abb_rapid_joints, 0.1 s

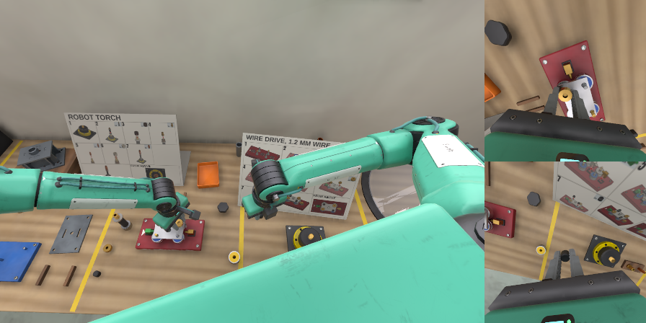R joints 58 47 -93 131 -127 84 -100, 368 -162 183, 5 1 -100, 11 -99 0, 17. L joints 78 23 -125 99 68 -54 -52, 470 96 68, 0 1 -100, -65 76 0, 25. Torso joints 832. Base. Head -18 53. Camera 125 -24 815, 57 -19 -80, -31 -95 0
T_ROB_R: MoveAbsJ [57.9,46.8,-93.3,130.5,-127.2,84.1,-99.9], vmax, fine, tool0;
T_ROB_R: g_MoveTo 16.9;
T_ROB_L: MoveAbsJ [77.9,22.6,-125.4,99.3,68.4,-54.1,-51.7], vmax, fine, tool0;
T_ROB_L: g_MoveTo 25.5;
Set_torso [832.3];
Set_base [0.0,0.0,0.0];
Set_head [-18.0,53.0];

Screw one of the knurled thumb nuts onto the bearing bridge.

T_ROB_R: MoveAbsJ [57.8,46.8,-93.3,130.4,-127.2,84.0,-100.0], vmax, fine, tool0;
T_ROB_R: g_MoveTo 0.1;
T_ROB_L: MoveAbsJ [78.2,22.1,-126.3,98.8,68.7,-53.3,-79.1], vmax, fine, tool0;
T_ROB_L: g_MoveTo 0.9;
Set_head [-17.9,53.0];
